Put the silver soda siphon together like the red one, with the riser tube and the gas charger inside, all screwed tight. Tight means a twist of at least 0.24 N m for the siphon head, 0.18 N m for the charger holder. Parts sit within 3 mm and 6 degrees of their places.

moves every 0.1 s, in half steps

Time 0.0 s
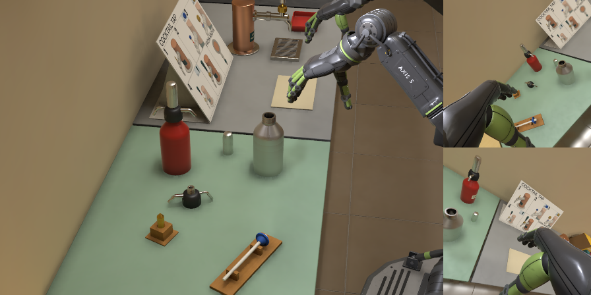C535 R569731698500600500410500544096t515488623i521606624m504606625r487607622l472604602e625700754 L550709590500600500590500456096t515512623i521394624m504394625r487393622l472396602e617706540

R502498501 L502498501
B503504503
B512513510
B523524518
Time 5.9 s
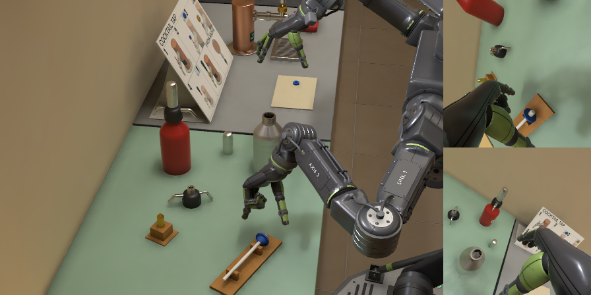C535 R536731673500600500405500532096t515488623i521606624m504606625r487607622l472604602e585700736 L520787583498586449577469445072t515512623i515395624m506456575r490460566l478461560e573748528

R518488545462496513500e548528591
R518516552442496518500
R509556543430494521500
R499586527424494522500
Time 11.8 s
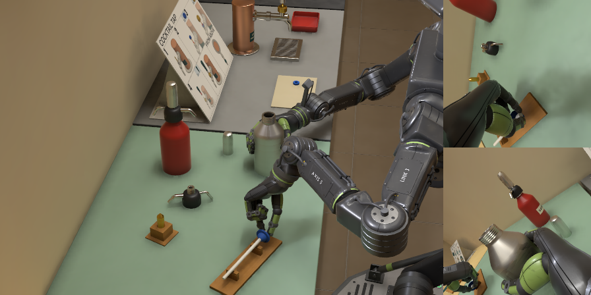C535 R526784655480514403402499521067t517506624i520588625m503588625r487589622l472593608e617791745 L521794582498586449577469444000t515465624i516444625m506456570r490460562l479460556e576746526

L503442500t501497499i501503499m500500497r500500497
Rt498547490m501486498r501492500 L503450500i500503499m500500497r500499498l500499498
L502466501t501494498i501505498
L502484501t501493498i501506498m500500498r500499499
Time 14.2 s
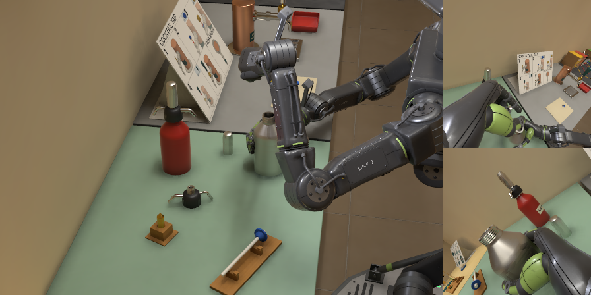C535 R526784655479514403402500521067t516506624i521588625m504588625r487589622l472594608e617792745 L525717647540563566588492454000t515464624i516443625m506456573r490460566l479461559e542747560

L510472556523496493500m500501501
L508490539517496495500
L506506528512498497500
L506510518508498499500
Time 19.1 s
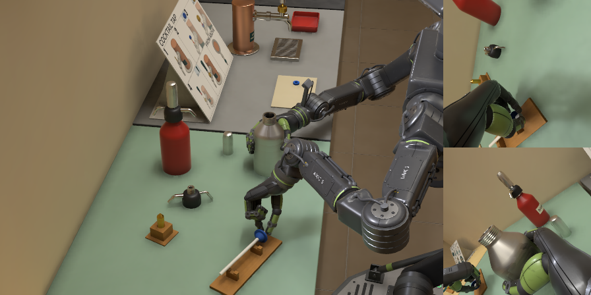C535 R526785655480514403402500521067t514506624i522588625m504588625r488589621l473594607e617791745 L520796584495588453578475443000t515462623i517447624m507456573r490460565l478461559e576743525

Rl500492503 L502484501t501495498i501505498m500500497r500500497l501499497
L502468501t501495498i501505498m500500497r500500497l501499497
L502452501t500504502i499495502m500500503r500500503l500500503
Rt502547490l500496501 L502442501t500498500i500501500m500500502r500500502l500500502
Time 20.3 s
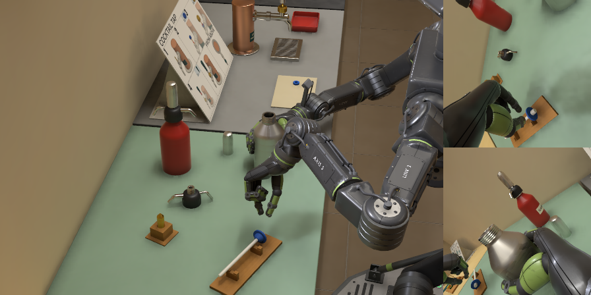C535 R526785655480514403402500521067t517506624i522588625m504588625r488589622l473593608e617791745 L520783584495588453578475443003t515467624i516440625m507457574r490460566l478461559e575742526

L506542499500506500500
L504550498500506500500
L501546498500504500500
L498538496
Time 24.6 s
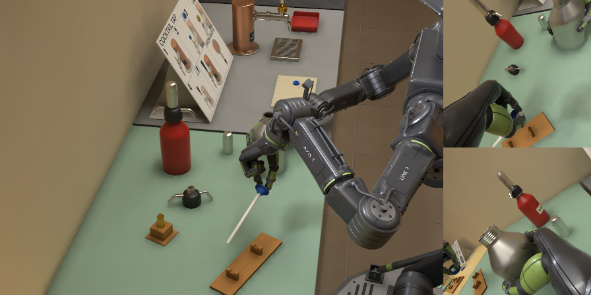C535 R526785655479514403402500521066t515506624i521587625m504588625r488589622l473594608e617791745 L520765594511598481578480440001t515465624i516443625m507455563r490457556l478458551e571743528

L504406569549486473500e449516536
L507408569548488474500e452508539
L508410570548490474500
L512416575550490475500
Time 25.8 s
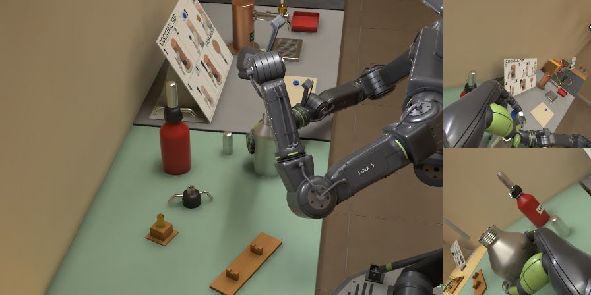C535 R526785655480514403402500521067t515506624i521587625m504588625r488589622l473594607e618791745 L525716650550550570582498443001t515465624i516443625m507455563r490457556l478458551e544751559

L507478549522498492500
L505496532515498494500
L503510522511498496500
L503510512
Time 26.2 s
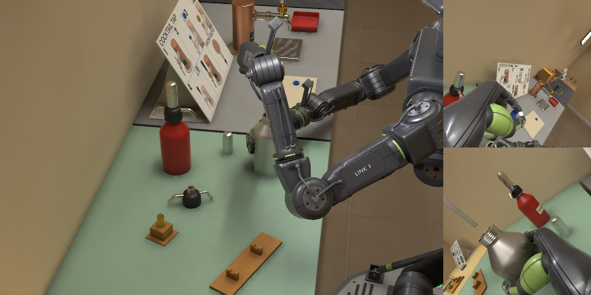C535 R526785655480514403402500521067t515506624i521587625m504588625r488589622l473594607e618791745 L526715656551541576583500444001t515465624i516443625m507455563r490457556l478458551e543756563

Rt501547490l501496502
hold
L504498501500500500500
Rl500493502 L503500502
L505510504
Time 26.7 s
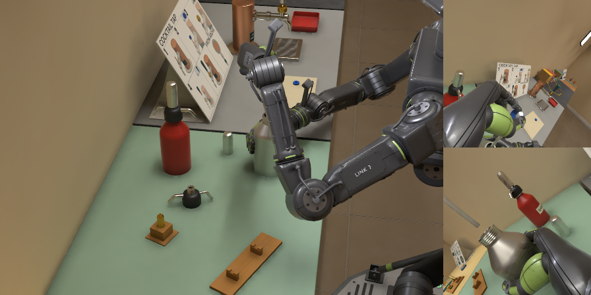C535 R526785655480514403402500521067t515506624i521587625m504588625r488589622l473592608e618791745 L526716657551540576583500444001t515465624i516443625m507455563r490457556l478458551e543757563

L506522505497500500500
L505524504
L505520504
L503512502
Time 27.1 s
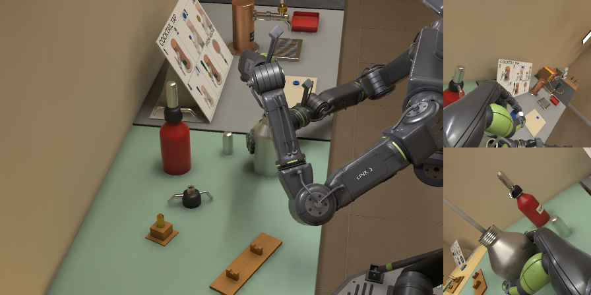C535 R526785655480513403402500521067t515506624i521587625m504588625r488589622l473592608e618791745 L526721658552540576583500444001t515465624i516443625m507455563r490457556l478458551e545759562

hold
Rt502547490i499477499r500492499l500494502
hold
L504502501
L503522502
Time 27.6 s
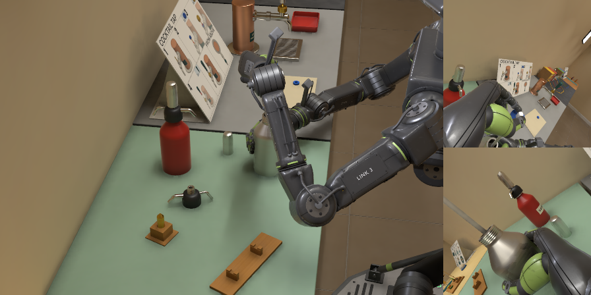C535 R526785655480513403402499521067t515506624i521588625m504588625r487589621l472592608e617791745 L526722658551541576583500444001t515465624i516443625m507455563r490457556l478458551e545760561

L503546502
L502568501
L498584499
L502592501
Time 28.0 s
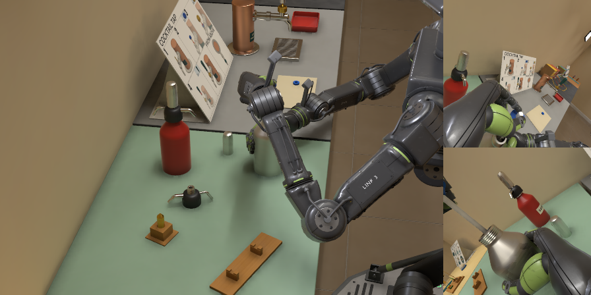C535 R526785655480514403402499520067t515506624i521588625m504588625r487589621l472592608e617791745 L526739657551540576583500444001t515465624i516443625m507455563r490457556l478458551e551768558

L503590502
L503574502
L504554501
L504538501
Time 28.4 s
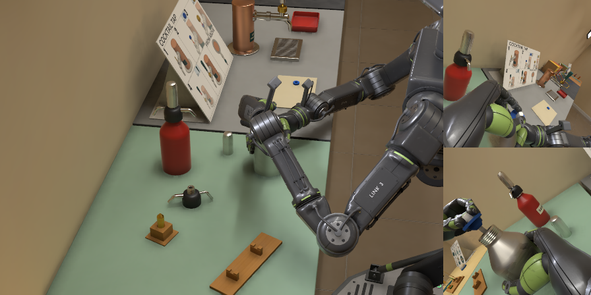C535 R526785655480514403402499520067t515506624i521588625m504588625r487589621l472592608e617791745 L526754658552540576583500444001t515465624i516443625m507455563r490457556l478458551e559776555

L503528500
L503522500
L502518501
L502512501
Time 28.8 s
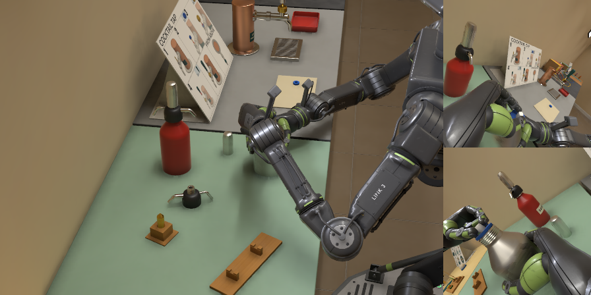C535 R526785655480514403402499520067t515506624i521587625m504588625r487589621l472592608e617791745 L526759657551540576583500444001t515465624i516443625m507455563r490457556l478458551e561779554

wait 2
Lt501491497i502508497
L502498501t499500500i500501500
Lt500502500i500498500
Lt500504500i499496500
Rt503547490r500491500l500495502 Lt500510500i499489500m500500502r500501502l500501501
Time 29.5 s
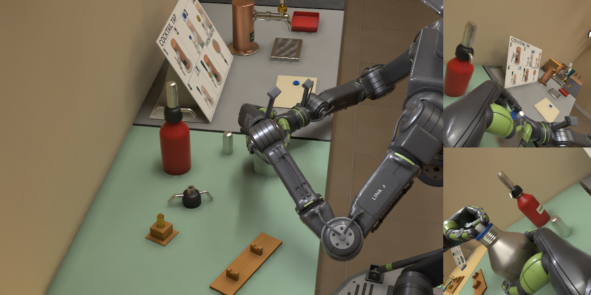C535 R526785655480514403402499520067t515506624i521587625m504588625r487589621l472592608e617791745 L526759657551541576583500444004t516467624i516440625m507455563r490457556l478458551e562779554

Lt500511500i499488500m500503504r500504504l501503503
Lt499508500i499492500m499500505r500501505l501503505
Rl501498501 Lt500503500i500497500m499500506r500501503
Lm500500506r500499505l500500505
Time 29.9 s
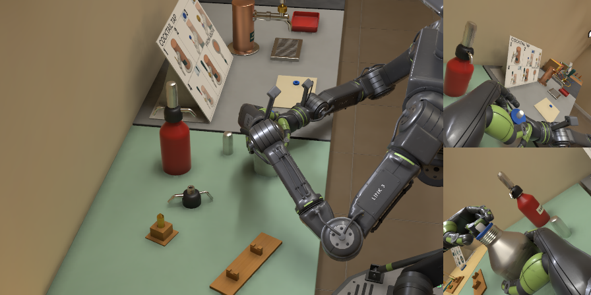C535 R526785655480514403402499520067t516506624i521587625m504587625r487588621l472593608e617791745 L526759657551541576583500444019t515477624i515430625m506456568r490459560l479461555e562779554

Lm500500506
L498486493m500501503
L490468480m500500502r500500502l500500502
L475458467495504503500t500512500i500488500
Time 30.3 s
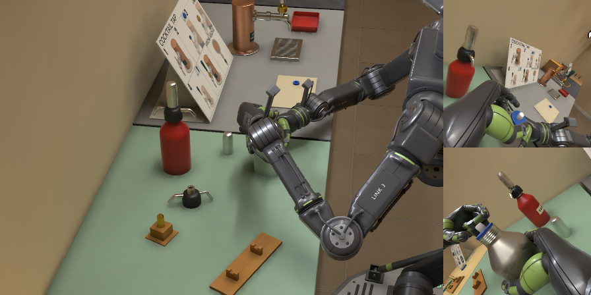C535 R526785655480514403402499520067t516506624i521587625m504587625r487588621l472594608e617791745 L525756655551540576583500444019t515477624i515429625m506457573r490459564l478461559e561777554

L456462458488510509500t500523500i500477500r500501501
Rt501547490i500477499 L436486455478520518500r500501501l501500500
L417522457464534533500
L410546462457542542500i500497500
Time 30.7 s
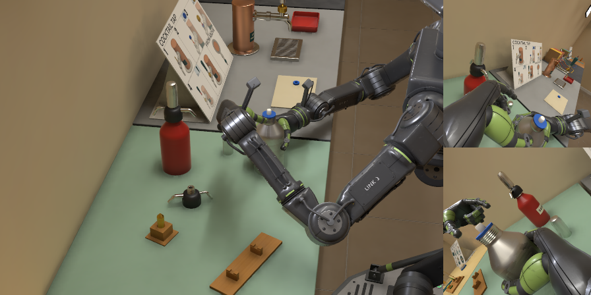C535 R526785655480514403402499521067t516506624i521587625m504587625r487588621l472594608e618791745 L511755645555560559573500432052t515499624i515407625m506457574r490460566l479461560e551768558

L414560463457544548500
L418568459461546553500
L419572454466544557500
L422572454472544559500
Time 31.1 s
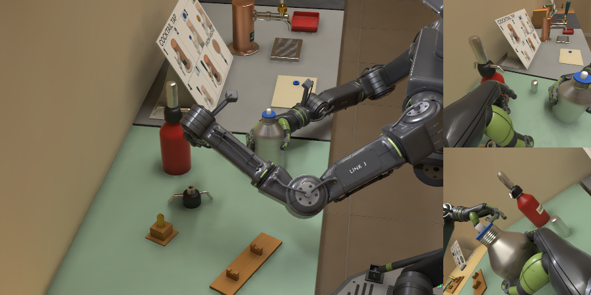C535 R526785655480514403402499521067t516506624i521587625m504587625r487588621l473594608e618791745 L491771634539590520545500411053t515500624i515407626m506457574r490460566l479461559e541758569

L426572455477542558500
L435562459484536553500
Rt500547490r501492500l500498501 L453546469489528543500
L475528480493518528500
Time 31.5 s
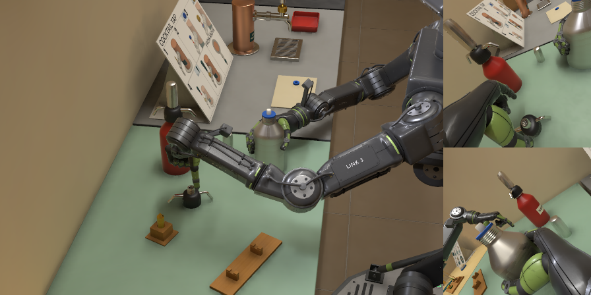C535 R526785655480514403402499521067t516506624i521587625m504587625r487588622l472594608e618791745 L476785624506600501519500402053t515500624i515407626m506457574r490460566l479461559e540757571

L492512491497508513500
L500500500499502504500
hold
hold
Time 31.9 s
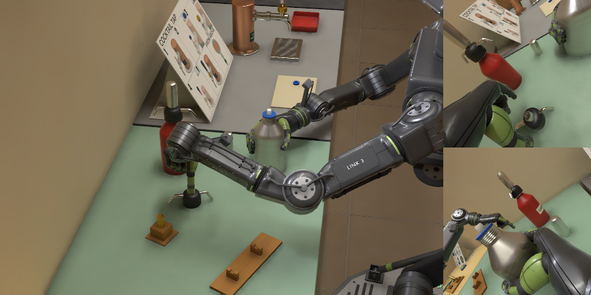C535 R526785655480514403402500521067t516506624i521588625m504588625r488589622l472594608e618791745 L474787623500600500515500401053t515500624i515407626m506457574r490460566l479461559e540758571

hold
hold
Lt500501500i501498500m499500504
Lt500505500i504494500m499495523
Lt500509499i506490499m498471544
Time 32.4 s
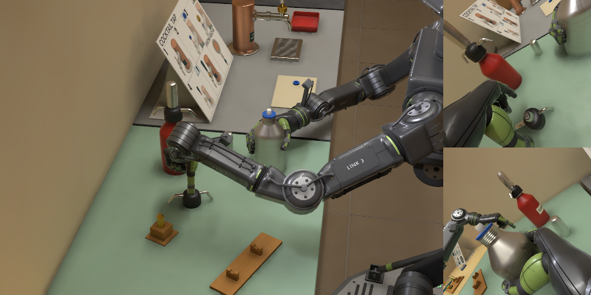C535 R526785655480514403402500521067t516506624i521588625m504588625r488589622l472594608e618791745 L474787623500600500515500401059t515503624i518402626m506456589r490460566l479461559e540758571

Lt500510499i507491499m499448544
Lt500507499i505494499m498445527
Lm503465507
Lt500501500m502483501
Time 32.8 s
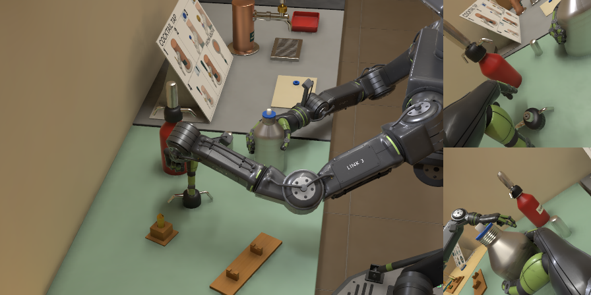C535 R526785655480514403402500521067t516506624i521588625m504588625r488589622l472594608e618791745 L474787623500600500516500401096t515512623i524394624m505398625r490460566l479461559e540758571

Lm502493500
hold
L502500501t500495501i500505501m500506499
L504520501t500489501i500512501m500512499
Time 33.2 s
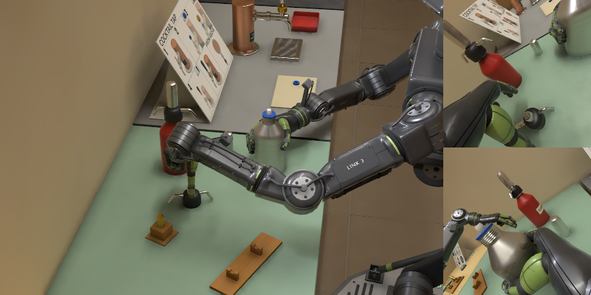C535 R526785655480514403402500521067t516506624i521588625m504588625r488589622l472594608e618791745 L474788623500600500516500401096t515509624i524398625m506397625r490460566l479461559e540758571

L506542502500498500500t500492501i500508501m500511500
L506552502t500494500i500504499
L506548502500498500500t500496501i500501500
L504538501t500484501i500507501m500507500r500500498l500500498
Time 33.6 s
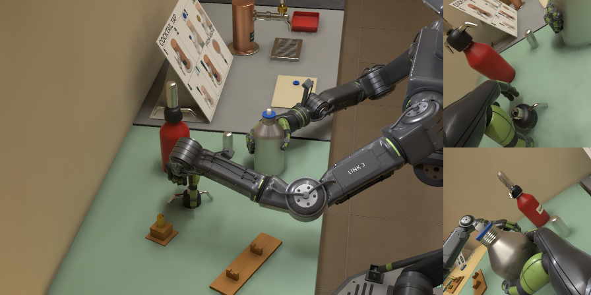C535 R526785655480514403402500521067t516506624i521588625m504588625r488589622l472594608e618791745 L475799623501600500517500401080t515500625i524405625m506406625r490460566l479461559e542763570

L504526501t500493501i500503501m500503500r500500499l500500499
Rt499547490l501498501 L503512502t500487500i500507500m500507499r500500498l500500498
Lt500508499i500498499m500497500r500500501l500500501
Li500497499
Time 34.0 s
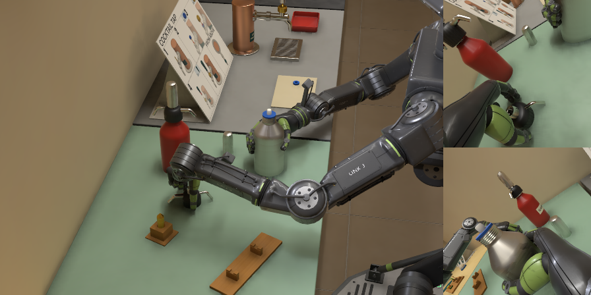C535 R526785655480514403402500521067t515506624i521587625m504588625r488589622l473594607e618791745 L475802623500600500517500401068t515493625i524410626m506410625r490460565l479461558e543764570

Lt500500499i500503499m500506500
Lt500491499i500512500m500512500l500500501
Lt500489500i500513500m500512500
Lt500489500i500513500m500512500
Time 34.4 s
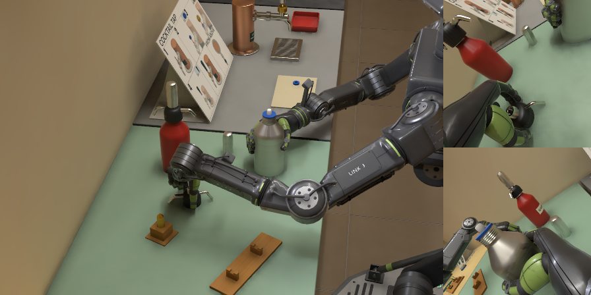C535 R526785655480514403402500521067t515506624i521587625m504588625r488589622l473594607e618791745 L475802623500600500517500401052t515487624i524420625m506420625r490460566l479461560e543764570

Lt500489500i500511500m500510500
Lt500495500i500505500m500505500
Lt500495499i500503500m500503499
Lt502476494i499511497m500511496r500500498l500500498
Lt504459486i498520494m500520492r500500497l501500497
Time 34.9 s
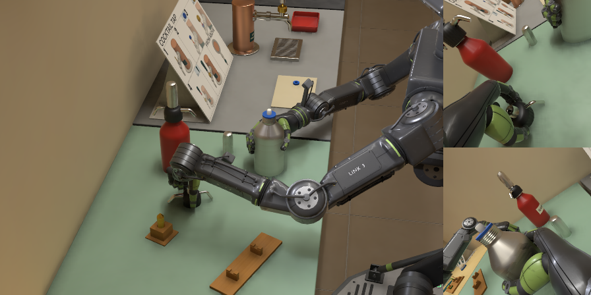C535 R526785655480514403402500521067t515506624i521587625m504588625r488589622l473594607e618791745 L475802623500600500517500401041t515482624i524426625m506426625r490460565l478461559e543764570

Lt504455482i497523493m499522491
L502494501t504454482i497526493m499524491r500500497l501499497
L502482501t504455482m499524491r500500497
L503466502t503462487i498522494m500521493l500500498
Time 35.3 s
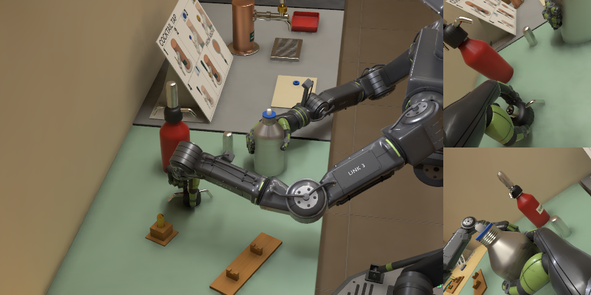C535 R526785655480514403402500521067t515506624i521587625m504588625r488589622l473594607e618791745 L475800623500600500517500401040t515482624i524427625m505427625r490460561l479460555e543764570

L503448502t502469491i498517496m500516495r500500497l500500498
L503438502t501477494i499513497m500512496l500500498
L503442502t501478495i499512498m500511497r500499497l500499498
L503456502t501479496l500499498
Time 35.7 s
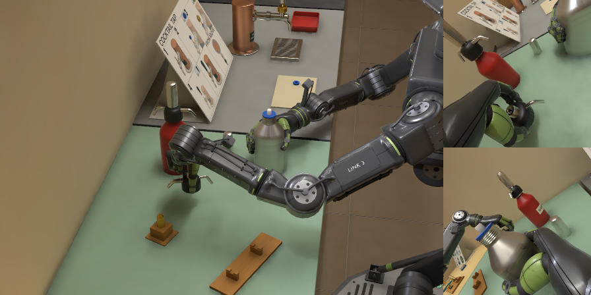C535 R526785655479514403402500521067t515506624i521587625m504588625r488589622l473594607e618791745 L475788624500600500517500401041t515483624i524427625m506427625r491459558l479460553e541760570

L503474502t501479496i498511498m500510497e495486496
Lt501476495i498512498m500511497r499499499l500499498
Lt502473493i498513497m500512496
L502496501t502468491i498516496m500514495r499499499
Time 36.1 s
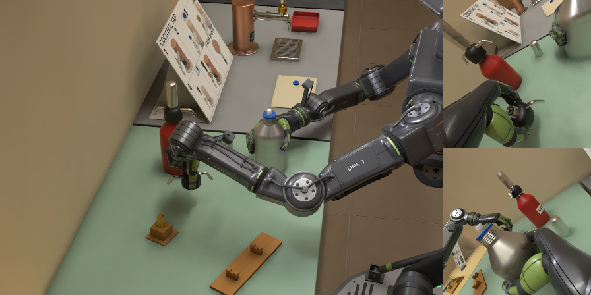C535 R526785655480514403402500521067t515506624i521587625m504588625r488589622l473594607e618792745 L475787624500600500517500401041t515483624i524427626m506427625r490458557l478458551e541758569

L503492502500498500500t503467491m500515495r500499499
Rt501547490i500477499l500498501 L514474511499488502500t503466490i498518495m500516494r500498499
L528450519499476502500
L542428528502466501500t502467491i499517496m500516495
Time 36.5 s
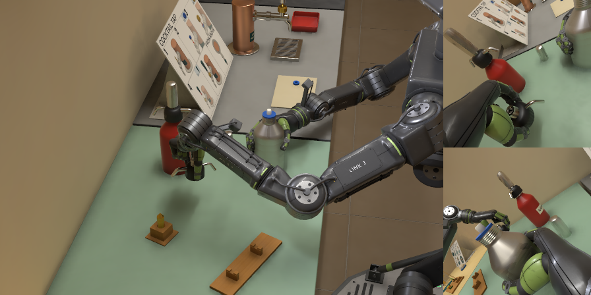C535 R526785655480514403402500521067t515506624i521587625m504588625r488589622l473594607e618792745 L479779627500600499529499404040t515483624i523427625m506428625r490457556l478458550e542758567

L551414532502456501500t502468491i499516496m500515495
L559408538500450500500t502470492i498515496m500514495
L565406543501444498500t502472493i498514497m500513496
L568406546501440498500t502474494i498513497m500512496
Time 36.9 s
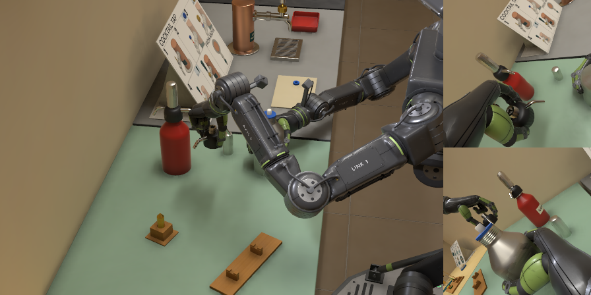C535 R526785655480514403402500521067t515506624i521587625m504588625r488589622l473595607e618791745 L492760635499600500564500423041t515483624i524427625m506428625r490457556l478458550e542754564

L571410548501438498500
L577416550501434498500t502475494m500511496e469444552
L583428553500432497500i499512497e470418551
L588450556498428499500i499513497e473400557
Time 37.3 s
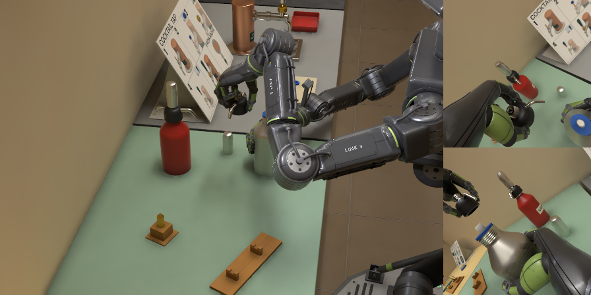C535 R526785655480514403402500521067t515506624i521588625m504588625r488589622l473595607e617791745 L508744646500600500593500464041t515483624i524427625m506427625r490457556l478458550e536741572

L587474558500428500500t502472493i498514497m500513496e482398565
L578504553501434498500t502470492i498516496m500514495e495394562
L565524543501442498500e504404554
L546532529500458500500e505436545
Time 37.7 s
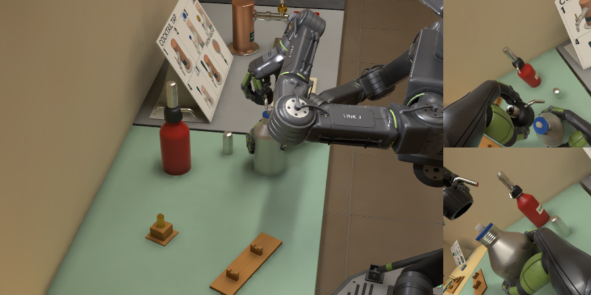C535 R526785655480513403402500521067t515506624i521588625m504588625r488589622l473595607e617792745 L524746657499600500600501510040t515483624i524427625m506428625r490457556l478458550e534719585

L531530519500474500500e504466531
L517530511501486498500e503482515
L509530505e503488502
L506518499e501496498
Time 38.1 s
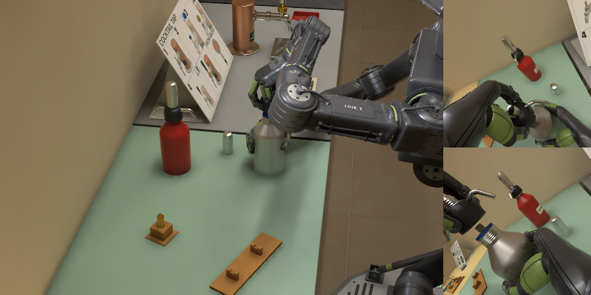C535 R526785655480513403402500521067t515506624i521588625m504588625r488589622l473595607e617792745 L527753659499600500598501519040t515483624i524427625m506428625r490457556l478458550e535714589

L503504500e500500497
hold
hold
L501504498e501498496
L501514498503500500500e502496491
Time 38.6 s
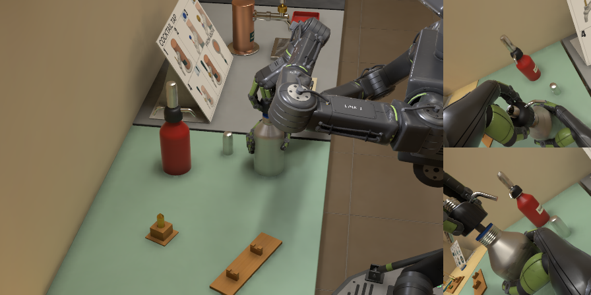C535 R526785655480513403402500521067t515506624i521588625m504588625r488589622l473595607e617792745 L527754659500600500598500518040t515483624i524427625m506428625r490457556l478458550e535713589

Rt502547490m500486498r500492499l499498501 L501516498e502494494
L501514498500500500500e502492497
L501512498e503492500
L503510500500504500500e504492495
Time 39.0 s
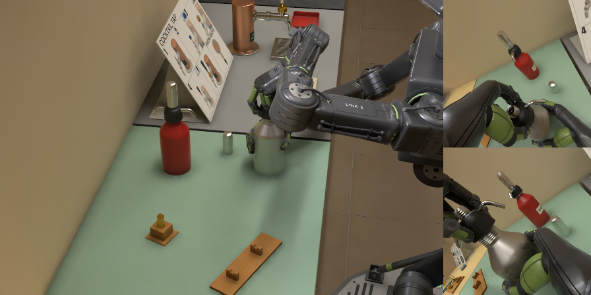C535 R526785655480513403402500521067t515506624i521588625m504588625r487589621l472595607e617792745 L527758658500600501598500518040t515483624i524427625m506428625r490457556l478458550e536712588

L503504500500522500500e506488477
L502500501500546500500
L500502500500570500500
L500502500500588500500
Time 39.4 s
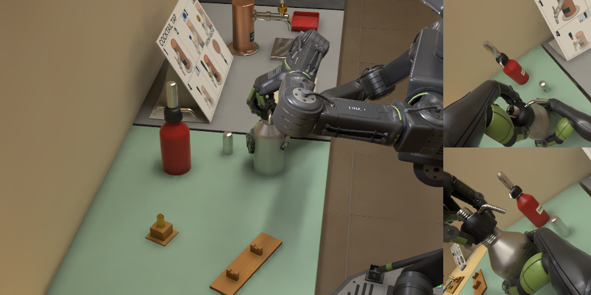C535 R526785655479513403402500521067t515506624i521588625m504588625r487589621l472595607e617791745 L527759659500600501599500486040t515483624i524427625m506428625r490457556l478458550e537712579

L501502498500596500500
L500500500502598501500
L502500501503596500500
L502500501501596498500
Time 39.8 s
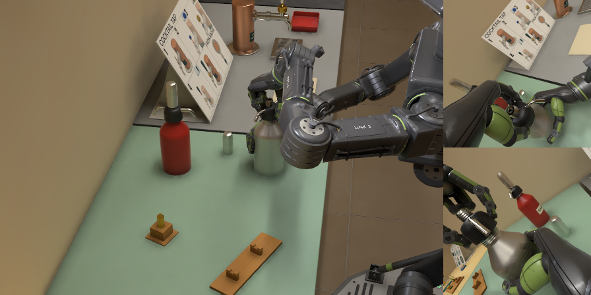C535 R526785655479514403402499521067t515506624i521588625m504588625r487589621l472595607e618791745 L527759659501600500565500424040t516483624i524427625m506428625r490457556l478458550e540721564

L502500501500594500500
L502500501500594500500
L503500502501596498500
L503502502501596498500
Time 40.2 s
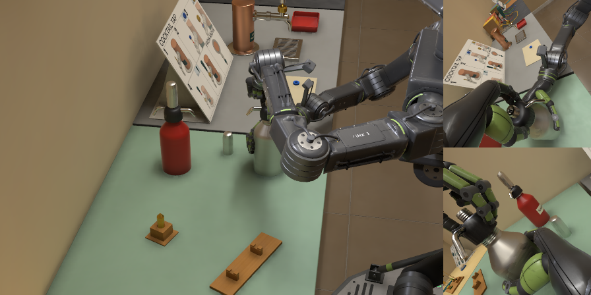C535 R526785655479514403402499521067t515506624i521588625m504588625r487589621l472595607e618792745 L527759659501600500498500400040t516483624i524427625m506428625r490457556l478458550e539728564

L504502501500582500500e481516546
L504500501500564500500
Rt503547490l501498501 L503500500498540499500
hold
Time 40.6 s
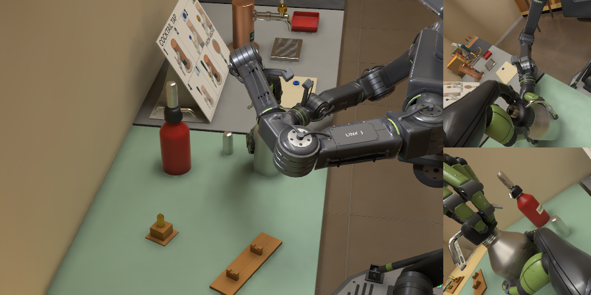C535 R526785655479513403402499521067t515506624i521588625m504588625r487589621l472595607e617792745 L527759659501600500452500412040t516483624i524427625m506428625r490457556l478458550e536731572

L503500500500502500500
hold
L503502500t502474494i498514497m500511497
Lt501489498i499506499m500505499
L503500500t500501500i500499500m500499500
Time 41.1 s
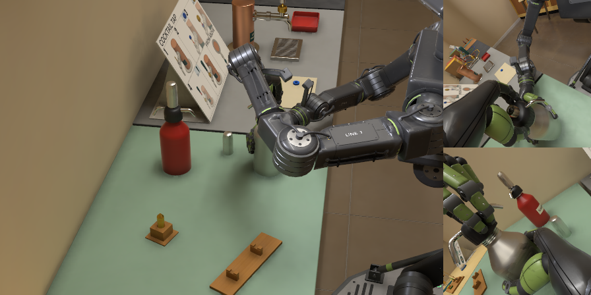C535 R526785655479513403402499521067t515506624i521588625m504588625r487589621l473595607e617792745 L527759660501600500451501413041t516483624i524426625m506428625r490457556l478458550e536731573

Lt500503500i500497500m500497500
Lt500504500i500496500m500496500
Lt500512500i500486500m500485500r500502504l500501503
Lt500522500i500476500m500474500r500501503
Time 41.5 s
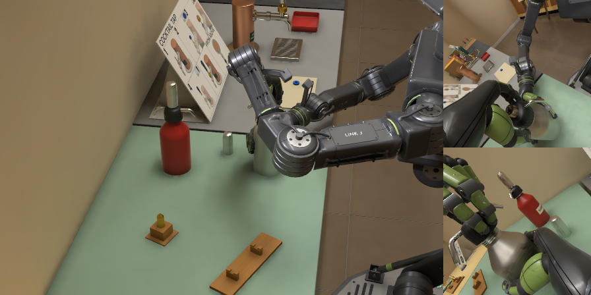C535 R526785655480513403402499521067t515506624i521588625m504588625r487589621l473595607e617792745 L527760659501600500451500413060t516492625i524416626m506417625r490458558l478459552e536731573

L502496501t499525498i500474499m500472500r500502507l501502506
Lt499516498r500501504l500501503
Lr500500504
Lr500500502l500500502
Lr500500502
